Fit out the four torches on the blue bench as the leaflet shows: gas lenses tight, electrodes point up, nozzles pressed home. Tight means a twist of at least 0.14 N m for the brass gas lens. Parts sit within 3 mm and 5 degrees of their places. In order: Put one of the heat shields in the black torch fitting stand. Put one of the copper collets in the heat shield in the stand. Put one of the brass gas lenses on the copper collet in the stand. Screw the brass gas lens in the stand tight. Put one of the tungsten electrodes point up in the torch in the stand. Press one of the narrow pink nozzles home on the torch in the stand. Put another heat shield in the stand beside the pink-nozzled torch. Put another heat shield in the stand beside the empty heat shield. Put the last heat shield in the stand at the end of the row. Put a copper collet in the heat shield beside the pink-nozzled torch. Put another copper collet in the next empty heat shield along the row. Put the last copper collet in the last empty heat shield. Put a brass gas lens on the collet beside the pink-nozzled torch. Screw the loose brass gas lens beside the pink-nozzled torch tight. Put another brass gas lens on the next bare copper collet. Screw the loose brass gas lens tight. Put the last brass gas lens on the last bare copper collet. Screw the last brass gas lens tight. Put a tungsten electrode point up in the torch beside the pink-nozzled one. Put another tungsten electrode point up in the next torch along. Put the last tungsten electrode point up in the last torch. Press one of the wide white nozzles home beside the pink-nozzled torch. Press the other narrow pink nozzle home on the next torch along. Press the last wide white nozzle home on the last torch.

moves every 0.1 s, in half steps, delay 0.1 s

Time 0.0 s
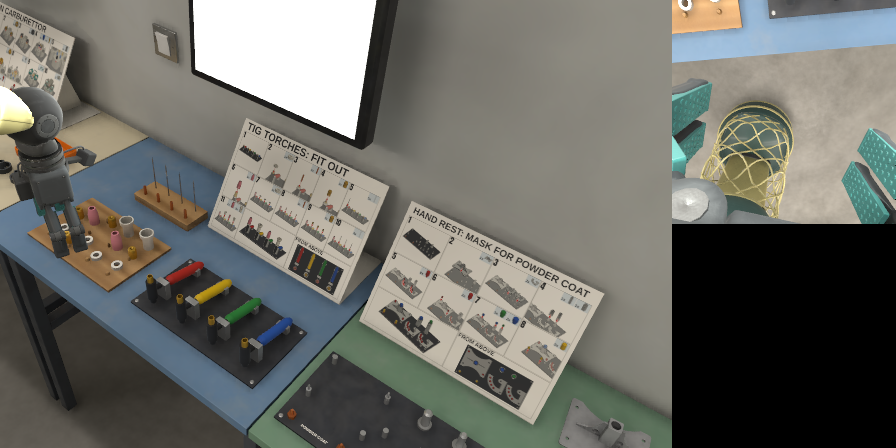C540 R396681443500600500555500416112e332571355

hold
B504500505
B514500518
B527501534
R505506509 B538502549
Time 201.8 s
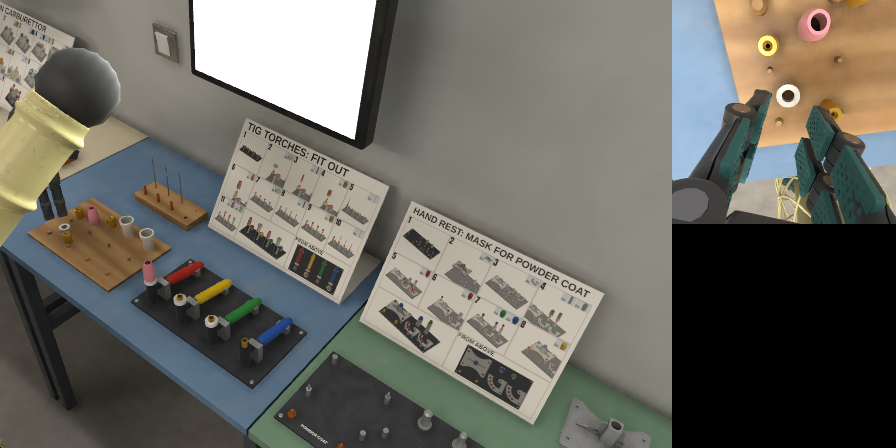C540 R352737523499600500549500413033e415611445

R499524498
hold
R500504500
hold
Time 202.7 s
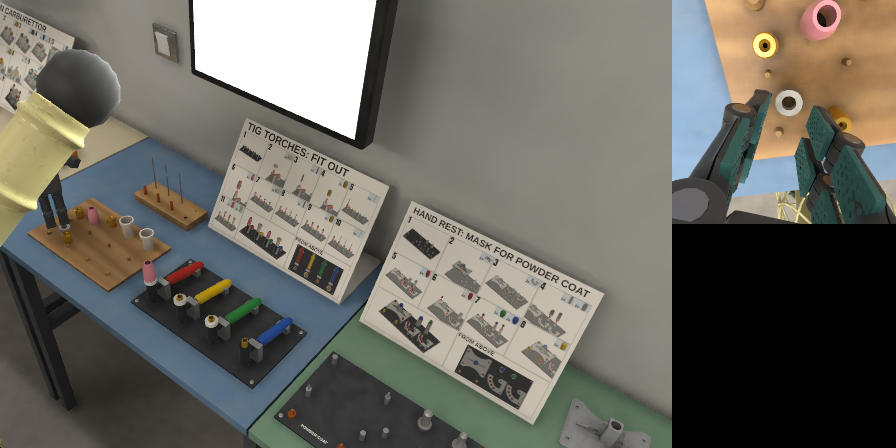C540 R352743523500600500549500413033e414614449

R500528500
R498524501
R500518500
R500514500e503508507
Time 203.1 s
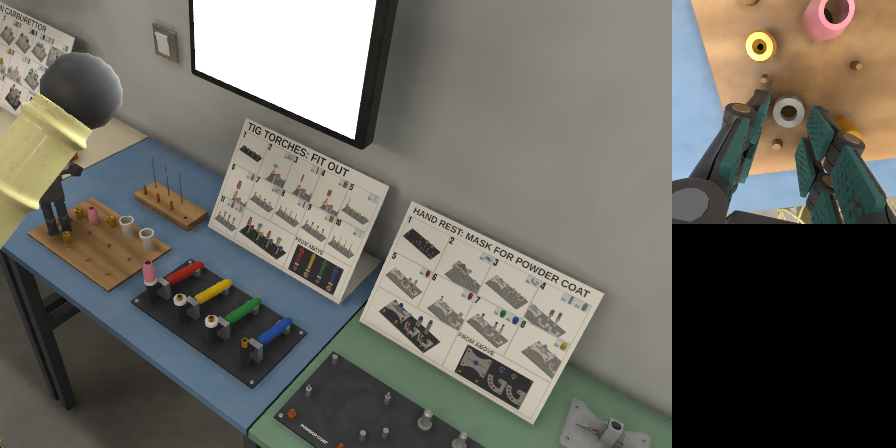C540 R352749523500600500549500413033e413616452

hold
hold
hold
R500500500500500500487
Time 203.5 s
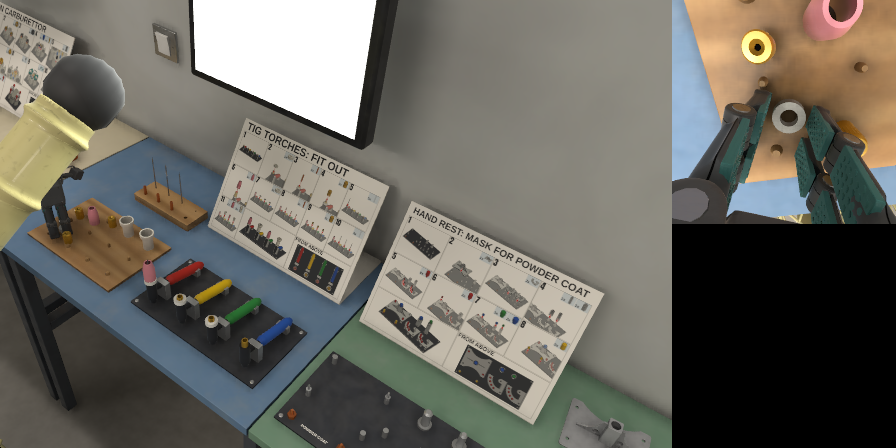C540 R352751523500600500549500413033e413617453

R500500500
hold
hold
hold
R500500500500500500494
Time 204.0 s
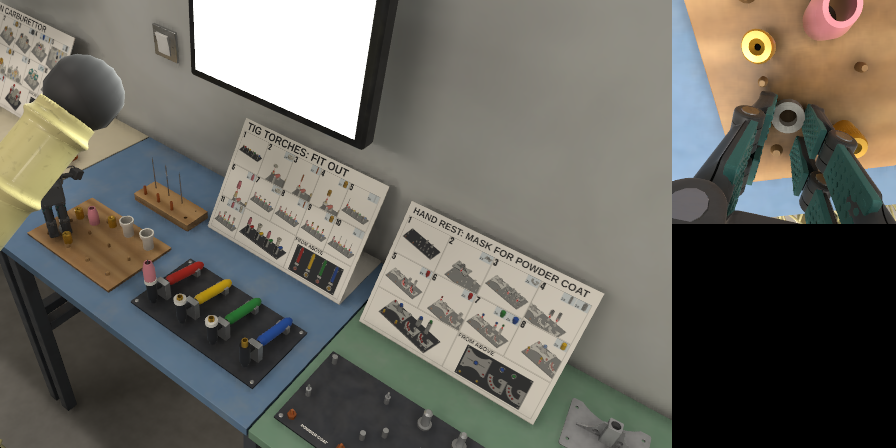C540 R352751523500600500549500413024e414617453

hold
hold
R498486501
R498472501
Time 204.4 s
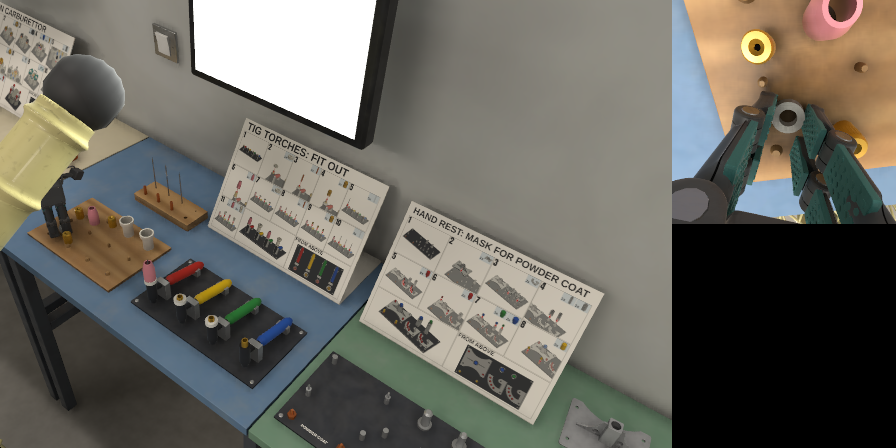C540 R352750523500600500549500413024e414617453

R501456497e506482476
R505444496
R521438483e523476453
R539438468
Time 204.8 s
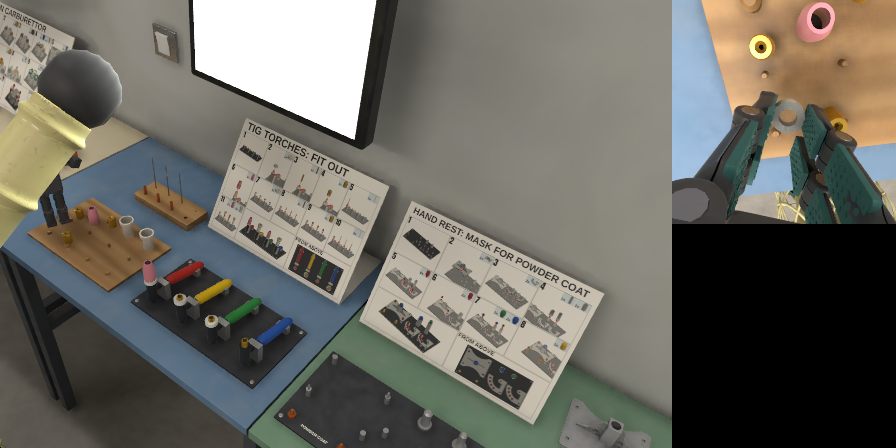C540 R353740523500600501549501413024e414613448

R557450454500496500500e550484423
R571462445498492501500
R576468441497490499500e559496413
R574468442499490498500
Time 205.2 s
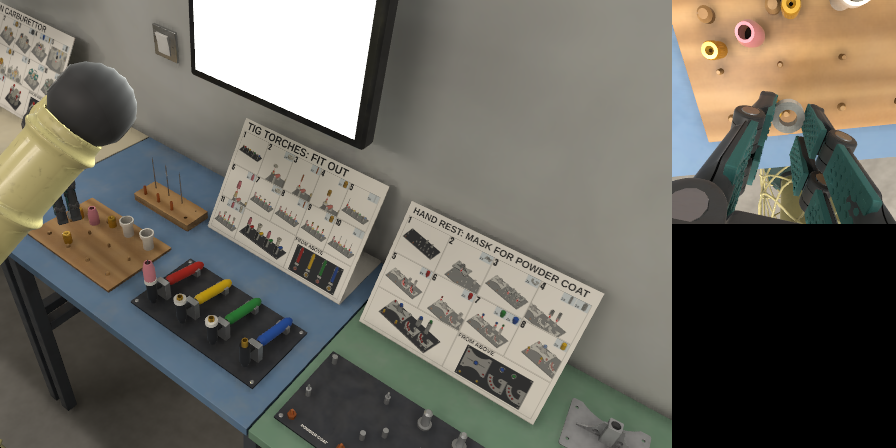C540 R367729512499600501553501415024e425609431

R572470442499488498500e553502409
R574468442497488499500
R577470443497488499500e549512404
R574470442497488499500
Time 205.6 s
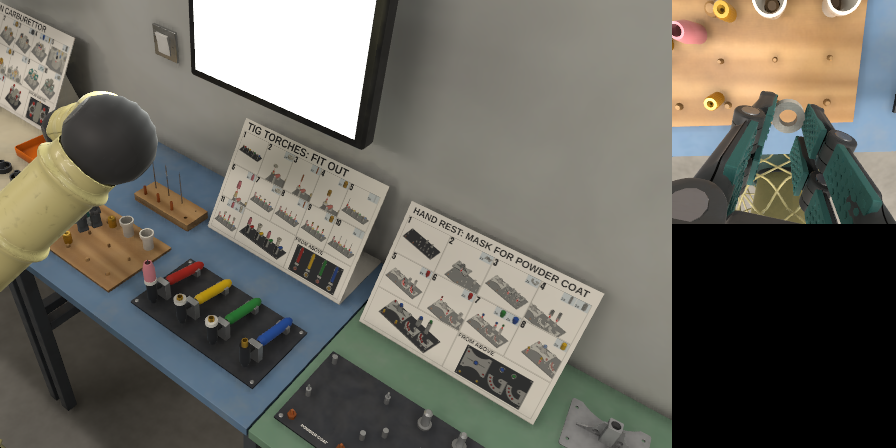C540 R383722499500600501560501420024e437609410

R573468440497490499500e541516401
R572468442499490498500
R574470442499488498500e535526401
R575470443497488499500
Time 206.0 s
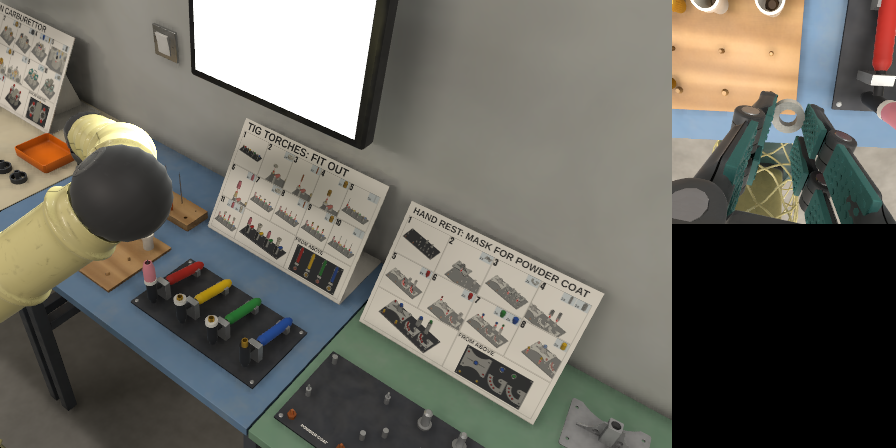C540 R399716486500600501566501425024e446613388

R576480443497488499500
R578486442499488498500e528542406
R578494440499488498500
R579500437497488499500e524554412
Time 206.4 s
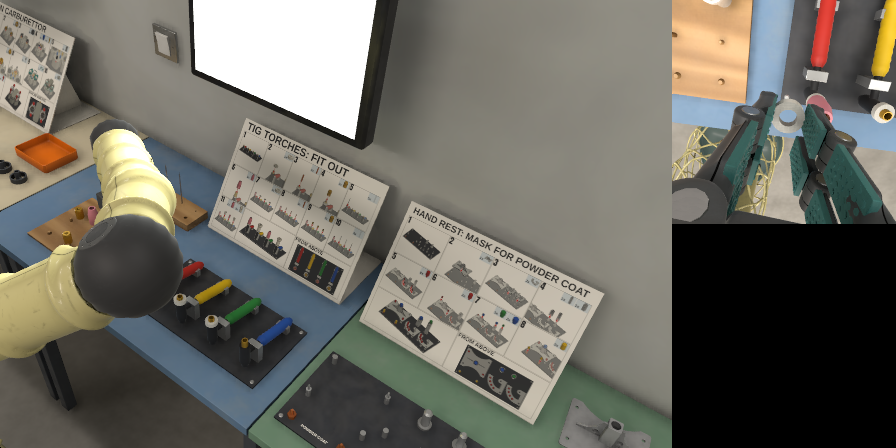C540 R416711474500600501573501432024e453621366

R578500440497488499500
R576500443499488498500
R578500442499488498500e513560418
R579500439497490499500
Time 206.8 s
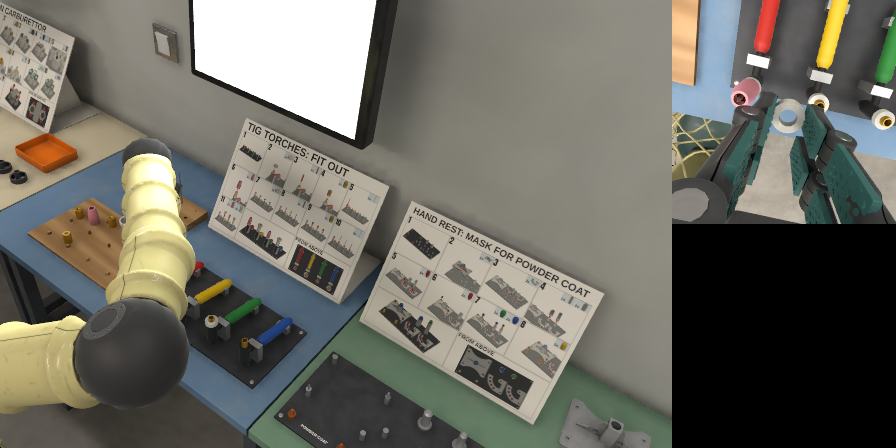C540 R433711460499600501579501439024e457633346

R580500439497494499500e506566427
R580500439
R580500439e506584433
R578498440e507594441
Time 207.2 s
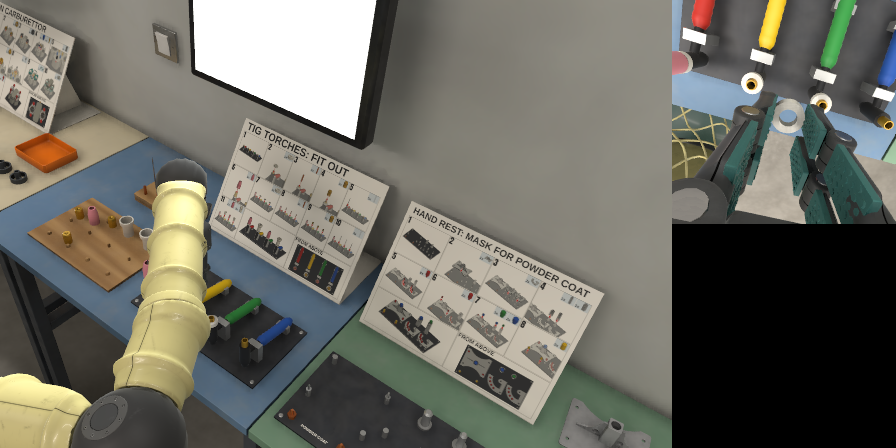C540 R450711447499600501581501442024e459649328

R580500439
R578502440
R570508447e496568461
R562518455
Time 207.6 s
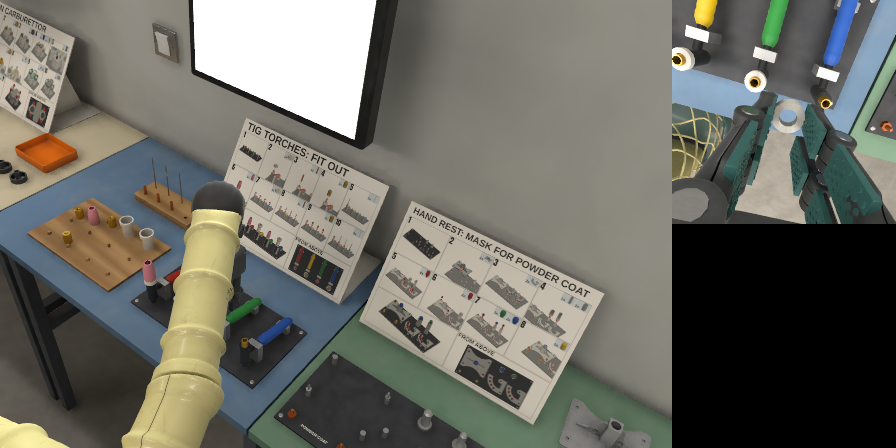C540 R467712434499600501581501442024e459668315

R544536470
R522550485
R507552495
R500544500
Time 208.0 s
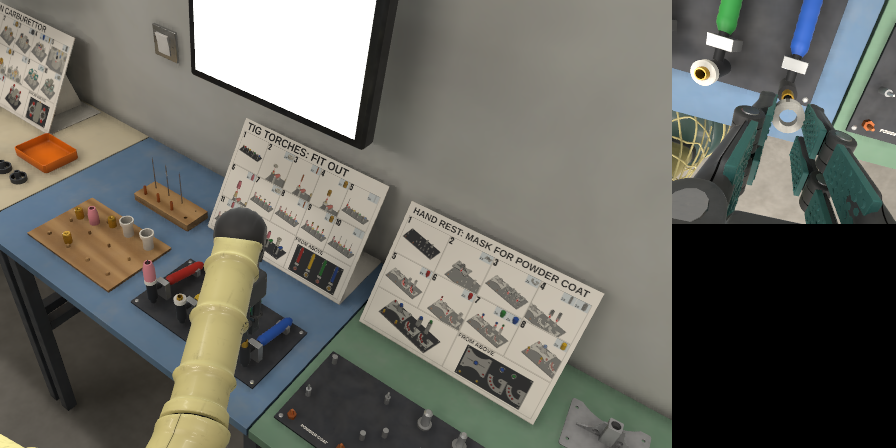C540 R476721428499600500581501442024e459679310

R498530501
R498520501
R500512500
R500504500
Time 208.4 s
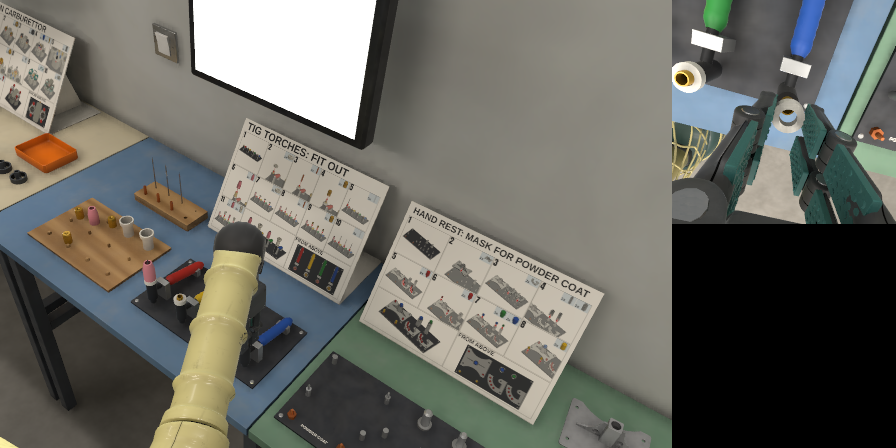C540 R476727428500600500581500442024e458682310

hold
hold
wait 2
R498500501
R497502503
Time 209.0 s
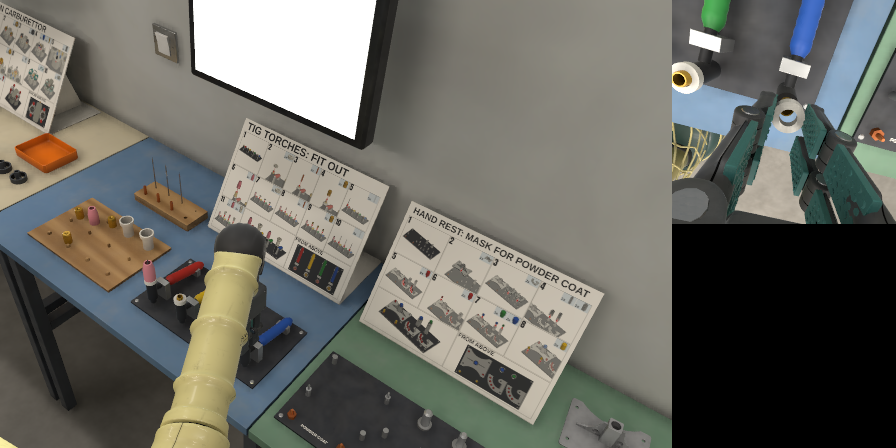C540 R476727428500600500581500442024e458683309

R497504503
R498504501
R497504499
hold
